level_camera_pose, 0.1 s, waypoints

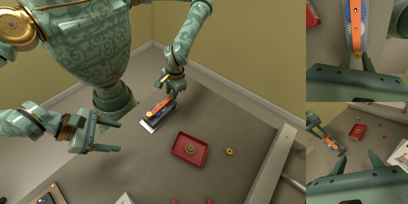R -113 413 161, 77 64 8, 11 0 -99, 66. L 82 496 392, 2 100 1, -51 1 86, 32. Base. Camera 588, 0 82 58, 100 0 0
R472603290577564508511500401066 L521624348502600501449501586032 B500500500

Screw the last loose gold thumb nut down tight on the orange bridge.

R472603290577564509512500401066 L521624348502600500413501550032 B500501500
